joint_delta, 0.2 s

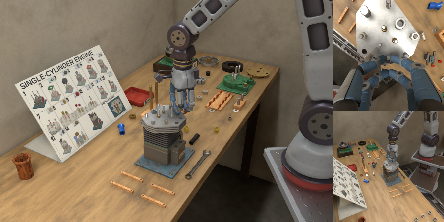R joints 29 13 124 0 43 47, 652 -207 187, 0 0 -100, 23 -97 0, 8, tips 18 -12 145, 18 12 146, -18 6 143, -18 -6 143. Torso joints 399. Base. Camera 755 752 761, -5 -85 -52, -100 6 0

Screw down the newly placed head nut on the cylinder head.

R495495507500499691492t500511495i500482492m500490495r500510495 B500500500
